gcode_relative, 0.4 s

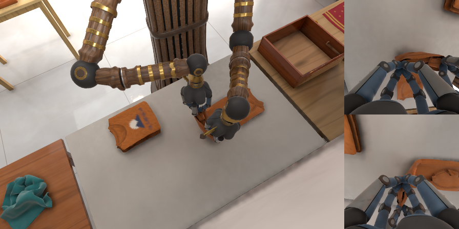R 518 -150 902, 15 -4 -99, 52 85 4, 4, tips 0 -8 178, 9 1 178, -1 15 177, -16 2 177. L 663 -116 903, -11 -11 -99, -53 -84 15, 0, tips 0 10 179, 9 -2 179, -3 -9 178, -14 -1 172. Base. Camera 944 -361 1855, -42 9 -90, 35 93 -7

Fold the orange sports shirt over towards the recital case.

T1 G91 G1 X-11.1 Y28.7 Z27.4 A-2.7 B0.0 C0.0 S0.0
T2 G91 G1 X-2.5 Y30.6 Z28.1 A-2.0 B-0.9 C0.0 S0.0
